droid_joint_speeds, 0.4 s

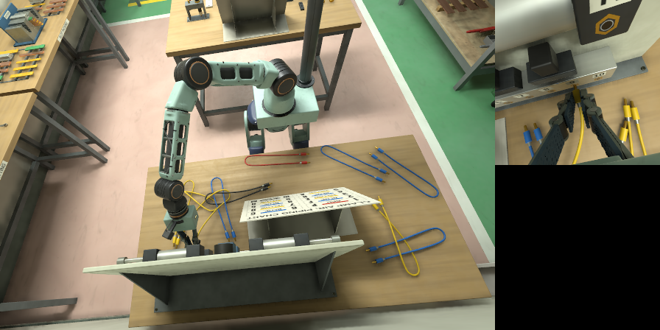R joints 68 55 42 82 -22 32 -31, 594 -393 79, 49 1 -87, 0 -100 -1, 13. Torso joints 370. Base. Camera 737 -106 967, -46 -6 -89, 8 99 -11

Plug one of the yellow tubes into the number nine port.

[-0.11, 0.06, -0.03, -0.17, 0.00, 0.08, 0.03, 1.00, 0.000, 0.000, 0.000, 0.000]
